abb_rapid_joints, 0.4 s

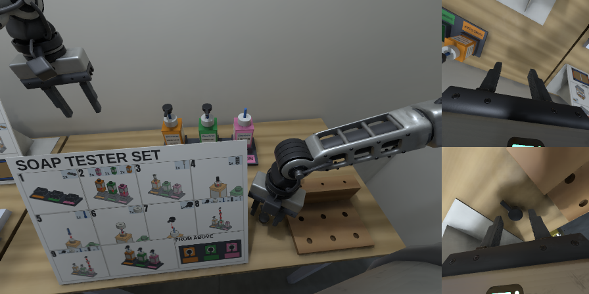R joints 73 59 -112 126 -114 61 -64, 279 -192 34, -7 13 -99, -69 -72 -5, 48. L joints 96 27 -93 67 -85 92 39, 556 168 252, 0 0 -100, 2 100 0, 50. Torso joints 485. Base. Head -17 49. Camera 115 -23 536, 63 -20 -75, -30 -96 0
T_ROB_R: MoveAbsJ [73.2,59.0,-112.2,125.8,-113.6,60.7,-64.3], vmax, fine, tool0;
T_ROB_R: g_MoveTo 48.4;
T_ROB_L: MoveAbsJ [96.2,26.9,-92.6,67.2,-85.0,92.3,39.3], vmax, fine, tool0;
T_ROB_L: g_MoveTo 50.1;
Set_torso [485.2];
Set_base [0.0,0.0,0.0];
Set_head [-17.2,48.7];

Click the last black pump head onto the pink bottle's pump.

T_ROB_R: MoveAbsJ [71.9,58.2,-112.5,124.2,-114.5,59.5,-65.0], vmax, fine, tool0;
